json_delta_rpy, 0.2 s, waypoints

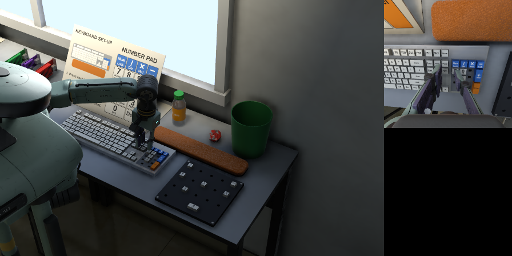R 656 91 857, -2 9 -100, 18 -98 -9, 27. Base. Camera -333 -977 2169, 57 50 -65, 66 -75 1

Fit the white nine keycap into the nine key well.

{"arm": {"position": {"x": 0.9, "y": -9.5, "z": 1.5}, "rotation": {"roll": -0.1, "pitch": -0.1, "yaw": 0.0}}}
